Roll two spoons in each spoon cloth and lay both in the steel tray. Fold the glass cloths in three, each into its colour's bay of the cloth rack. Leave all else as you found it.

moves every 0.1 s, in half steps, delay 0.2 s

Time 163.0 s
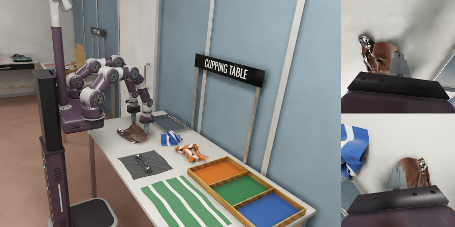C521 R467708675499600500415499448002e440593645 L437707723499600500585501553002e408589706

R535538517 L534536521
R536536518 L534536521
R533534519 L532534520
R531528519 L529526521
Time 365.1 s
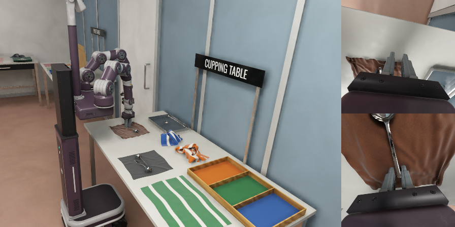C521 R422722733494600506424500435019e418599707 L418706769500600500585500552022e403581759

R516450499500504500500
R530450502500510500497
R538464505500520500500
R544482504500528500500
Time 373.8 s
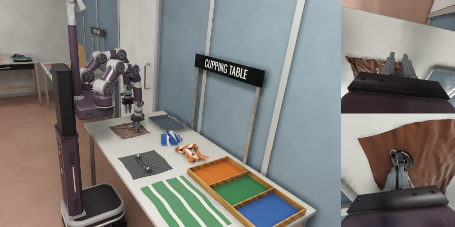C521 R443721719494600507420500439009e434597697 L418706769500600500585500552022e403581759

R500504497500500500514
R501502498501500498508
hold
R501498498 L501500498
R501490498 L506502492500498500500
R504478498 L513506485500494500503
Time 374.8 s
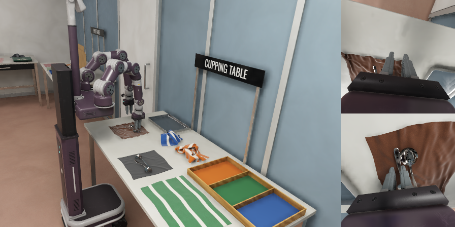C521 R445715719495600507421500439017e435590695 L421708766500600500583500556025e406583756

R549500483493510495500 L528516471501486498500
R552506483493510495505 L528516474500488500500
R549510483493510495497 L527520472500490500500
R545514485493510495500 L526522474500494497500
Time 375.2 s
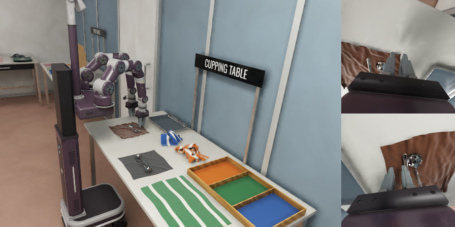C521 R455712716497600504417500444022e441590694 L428712760500600500576500564020e411588751

R535518488 L521522481
R522522493 L515520486
R512520496 L509514491500500500500
R508514499 L503510492
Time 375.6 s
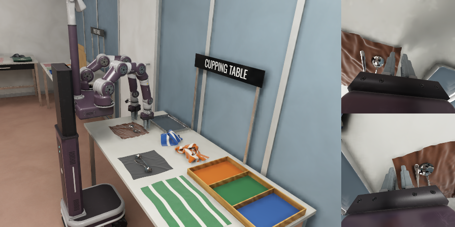C521 R464716713499600500414500449019e446595693 L434717755500600500574500567020e415593747

L501506496
R500500500
L498498499
hold
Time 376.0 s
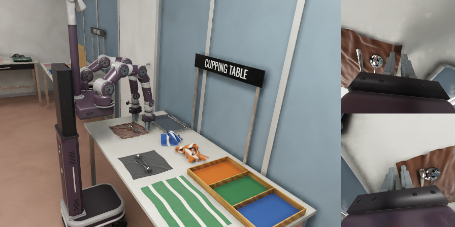C521 R465719713500600500414500449019e447597693 L435719754500600500574500567020e416595747

R497500498
R495504497 L498502499
R495508494 L496508499
R493508493 L496510499
R493508495 L497510500
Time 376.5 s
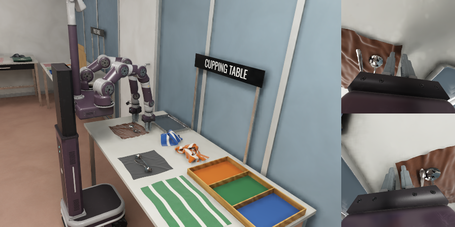C521 R465720713500600500414500449019e447598693 L435720754500600500574500567020e416596747

R495508497 L497510500
R495510497 L498510499
R497508498 L498506499
R498506499 L498504499500500500497
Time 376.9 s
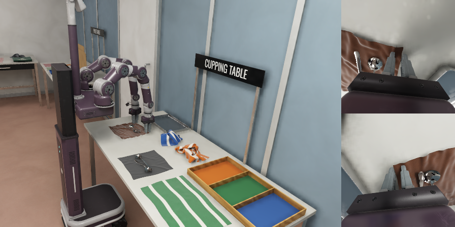C521 R464722712500600500414500449019e447600693 L434723754500600500574500567020e417598747

hold
R498504499500500500496 L498502499500500500497
R497504498
R495504497500500500491 L497504498501500498497
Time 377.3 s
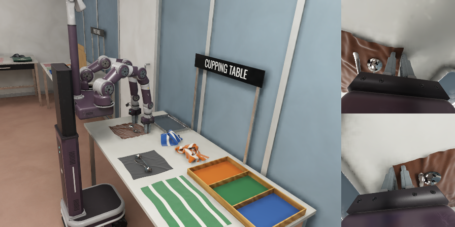C521 R464723712500600500414500449019e447600694 L434723754500600500574500567014e417599747

R493504495
R493504495500500500497 L495504497500500500497
R493504495 L493504495
R493504495 L493504495500500500497
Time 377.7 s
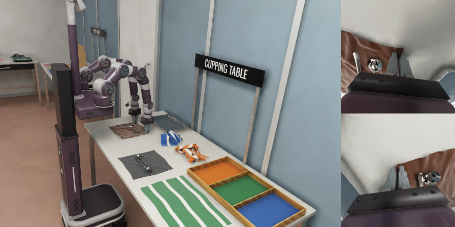C521 R463723712500600500414500449004e447600694 L434723754500600500574500567006e417598747

R492504494
L493502495500500500505
R493504495500500500495
L497502498500500500495
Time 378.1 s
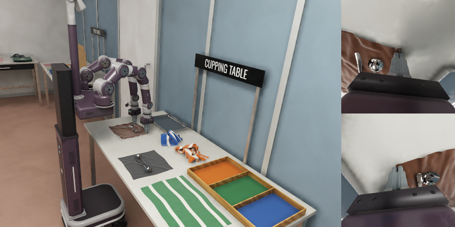C521 R463723711500600500414500449004e446600694 L434723754500600500574500567003e416598747

hold
hold
hold
hold
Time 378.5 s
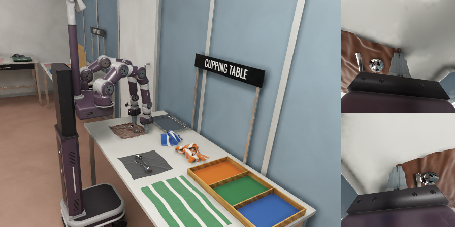C521 R462723711501600501414501449001e446600694 L433723753500600500574500567002e416598747

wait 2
R495498497499500502500 L495498497
R493490495 L492492497
R493480495500498500500 L492484497500502500500
R493474493 L491478496500504500500
R491474491500496500500 L489476495
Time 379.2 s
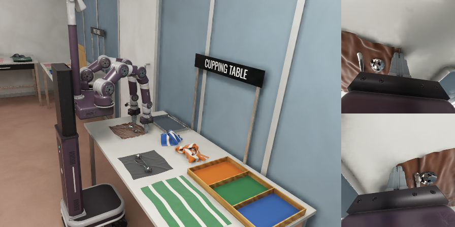C521 R462721711500600500414500448001e446598693 L432721753500600500574500567002e416596747

R488476489 L489478492500502500500
R485478490500496500500 L487482491500502500500
R484480488 L485484490499502502500
R482484485500498500500 L484488488499504502500
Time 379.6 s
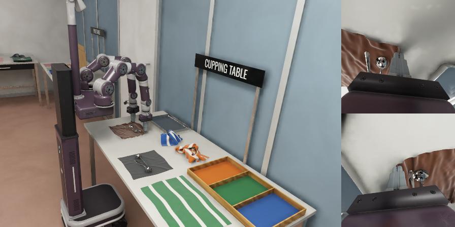C521 R459716709500600500416500446001e444592692 L430717752501600500576499566002e414591746

R478488482499498502500 L480490486
R478494482500496500500 L479494485500502500500
R477498484500496500500 L480498486
R476502483 L482502485500504500500
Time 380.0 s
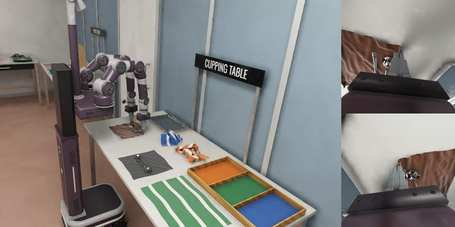C521 R455713705500600501417500444001e442589691 L426715749500600500577500564002e413589744

R477506484500496500500 L480504483
R477508484 L480506483500502500500
R479508485500496500500 L482508485500502500500
R482508487 L485508487500504500500
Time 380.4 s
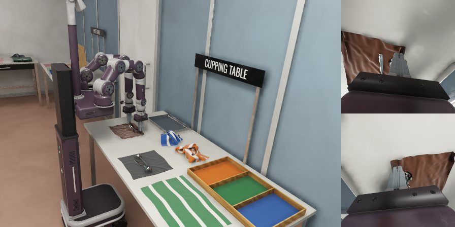C521 R450715702500600500418500442001e441589691 L422716746500600500578500562002e413589742

R485508490 L488506489
R489506492500498500500 L490504493
R490502493 L493502495
hold
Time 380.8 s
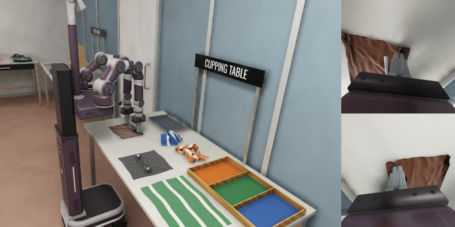C521 R447716699500600500419500441001e440590691 L420718743500600500579500561002e413591741

hold
hold
hold
hold
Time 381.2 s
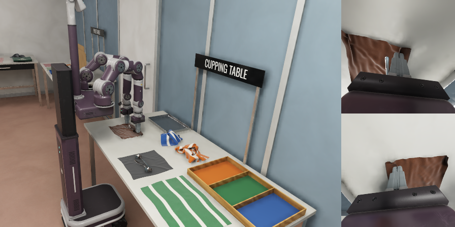C521 R447717699500600500419500441001e440590691 L419718743500600500579500561002e413591741

R495506494 L493504495
R490512490e506510509 L490508493e500506497
R489512492e508510513 L490508493e497506498
R490508493500500500514e506508509 L490508493500502500515e501508498
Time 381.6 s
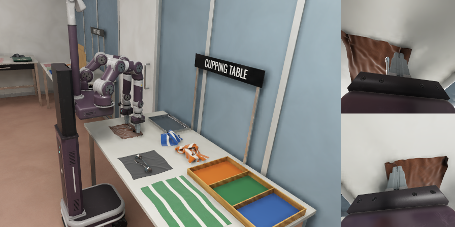C521 R446718698500600500419500441001e440591692 L418719742500600500579500561002e413592741

R493504493500500500511 L490506493500502500510
R493502495500500500514 L492500494
R493498495 L493496495500500500506
R493494495 L495496497
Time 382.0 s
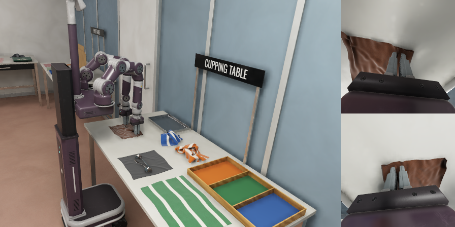C521 R444720697500600500419500441018e441593693 L417720741500600500580500560012e413593740

hold
L498498499
hold
hold
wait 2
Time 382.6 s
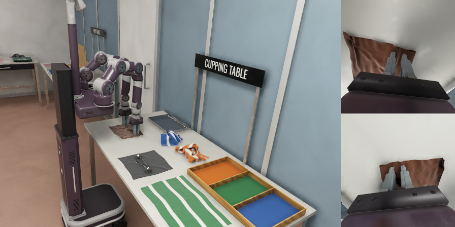C521 R444719697500600500419500441018e441592693 L416720741500600500580500560018e413593740

R498488496 L496486499501500498504
R496476495500500500505 L491474499
R488468489 L482466495500500500500
R477464484 L471464489
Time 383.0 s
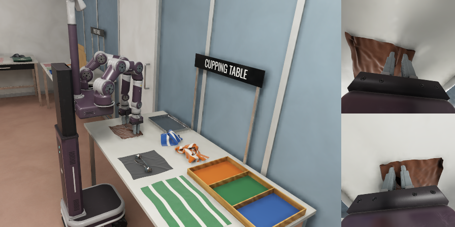C521 R443717696500600500419500441022e440590692 L415717741500600500580499560022e412590739

R466476479500502500500 L461476482500502500500
R458490473500504500500 L455492478500504500500
R456498472500504500500 L453498477499504502500
R455500473500504500500 L453500477499504502504
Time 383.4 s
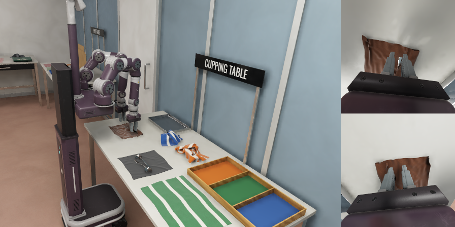C521 R437711692500600500419500442023e436584691 L408712737501600500581499559022e409585738

R454502472500504500500 L453500477500504500500
R452504471499504502500 L451502475500504500500
R454506472500504500500 L451504475500504500500
R456510472502504501500 L456508476500504500500
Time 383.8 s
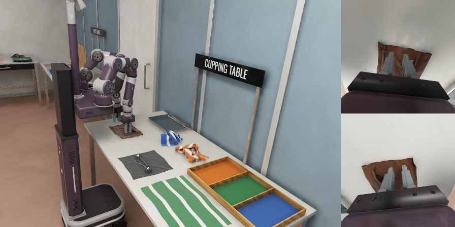C521 R427712686500600500417500445023e431586693 L397713732500600500582500557026e408586734

R465516477 L465514480
R473522483 L474520484500502500503
R482520487 L481520489
R489514492500500500500 L487514494500500500495
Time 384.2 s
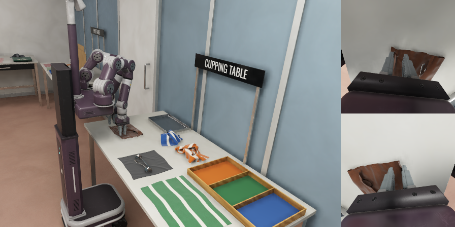C521 R418717680500600500416500446023e427591696 L389717727500600500584500555029e409592731

L493506495
hold
R498500499
hold
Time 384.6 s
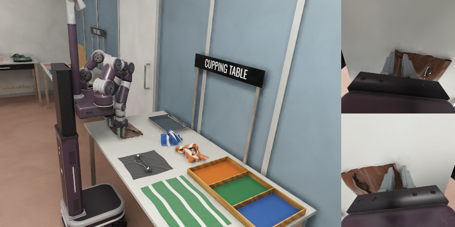C521 R418718680500600500416500446023e426594697 L388718727500600500584500555024e410595730

hold
hold
R502504501 L500506500
R505508503 L503512500500500500503
R504512505 L504514498
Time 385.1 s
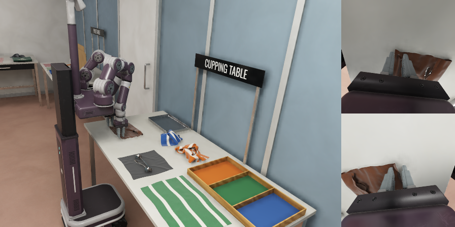C521 R418718680500600500416500446023e426594697 L388718727500600500584500555024e410595730

R504512505 L504514498500500500497
R503512502 L501512498
R502512501 L501512498
R500510500 L501510498
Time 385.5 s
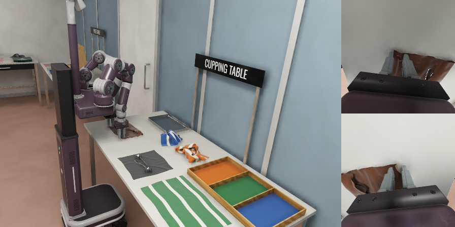C521 R419721681500600500416500446023e427597698 L389722727500600500584500555022e411599730

R500508500 L498506499
R500504497500500500497
R498502499500500500492 L500504500500500500494
R500502500 L502504501
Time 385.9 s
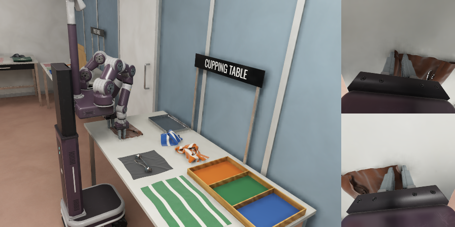C521 R419723681500600500416500446023e428599698 L389723727500600500584500555022e411600729

R503502500500500500497 L503504502500500500496
R503502502 L503504502
R505502503499500502497 L503504502500500500497
R505502503 L506504502
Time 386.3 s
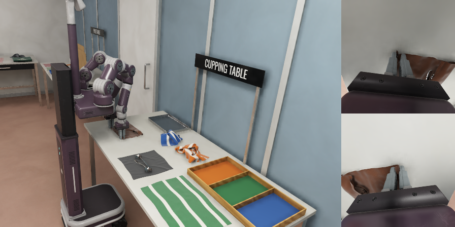C521 R420723681500600501416501446012e428599698 L390723727500600500584500555012e411599730

R505502503500500500497 L506504502500500500497
R505502503 L503504502
R504502505500500500504 L503504502500500500503
hold
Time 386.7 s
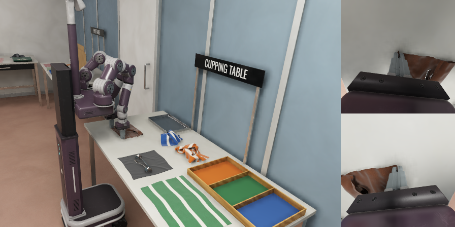C521 R421723682500600500416500446003e429598697 L391723727500600500584500555004e411599731

hold
L500504500
R500502500502500501495
R500502500
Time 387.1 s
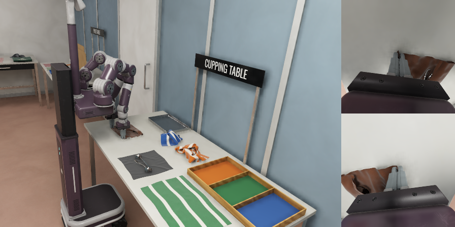C521 R421723682500600500416500446004e429598698 L391723728500600500584500555005e411599731

R500502500500500500500
hold
hold
hold
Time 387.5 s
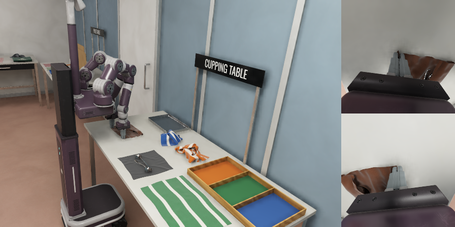C521 R421723682500600500416500446002e429598697 L391723728500600500584500555005e411599731

hold
hold
hold
hold
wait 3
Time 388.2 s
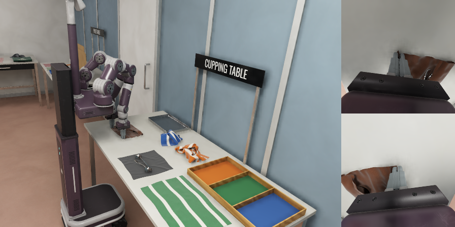C521 R421723683500600500416500446002e429598697 L391723728500600500584500555005e411599731

hold
hold
hold
hold
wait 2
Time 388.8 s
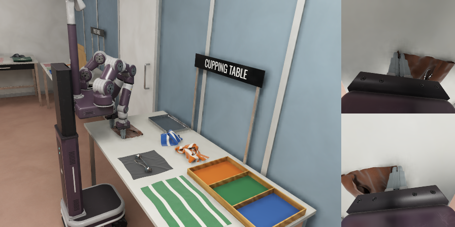C521 R421723682500600500416500446002e429598697 L391723728500600500584500555005e411599731

hold
hold
hold
hold
hold
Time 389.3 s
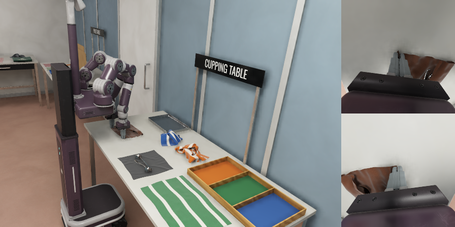C521 R421723682500600500416500446002e429598697 L391723728500600500584500555005e411599731

hold
hold
hold
hold
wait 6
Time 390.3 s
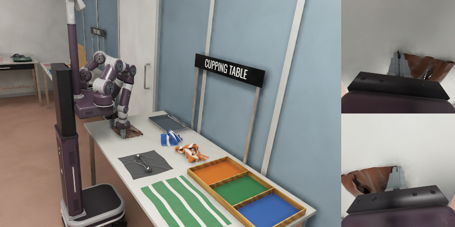C521 R421723682500600500416500446002e429598697 L391723728500600500584500555005e411599731

hold
hold
hold
hold
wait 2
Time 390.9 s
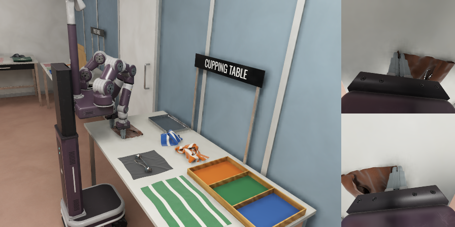C521 R421723683500600500416500446002e429598697 L391723728500600500584500555005e411599731

hold
hold
hold
hold
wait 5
